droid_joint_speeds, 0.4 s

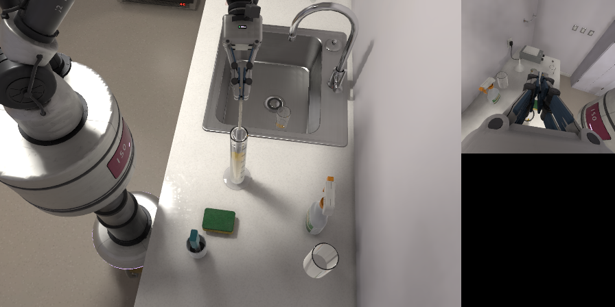R joints -37 41 96 -52 90 -36, 466 72 1379, 11 -90 -42, -99 -12 0, 5. Torso joints 374. Camera 507 -428 2045, -6 46 -89, 99 13 0

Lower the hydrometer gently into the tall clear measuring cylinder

[0.00, 0.34, -0.02, -0.01, -0.19, 0.25, 1.00, 0.000]
